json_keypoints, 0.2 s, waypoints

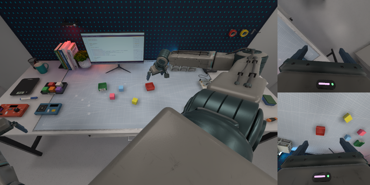R 478 -610 248, 31 -14 -94, 33 94 -3, 110. L 724 239 211, 0 0 -100, 0 100 0, 110. Camera 108 -59 821, 45 -47 -76, -72 -70 0
{"right": {"points": [441.0, -593.7, 361.5, 456.1, -671.7, 250.5, 499.0, -549.1, 246.4]}, "left": {"points": [724.0, 238.5, 330.5, 723.9, 303.8, 210.6, 723.9, 173.8, 210.4]}}

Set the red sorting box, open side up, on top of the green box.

{"right": {"points": [466.3, -622.0, 365.6, 485.2, -707.1, 260.6, 545.3, -591.8, 258.4]}, "left": {"points": [724.2, 239.1, 330.1, 724.1, 304.3, 210.2, 724.1, 174.3, 210.0]}}
